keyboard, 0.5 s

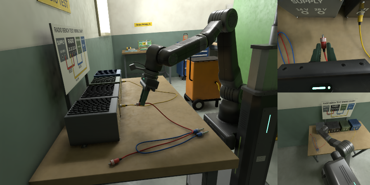R -3 301 728, -34 94 -7, -18 1 98, 15. Base. Camera 414, -2 33 94, 100 6 0

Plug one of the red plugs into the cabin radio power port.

> a8 f6 w71 e3 x15
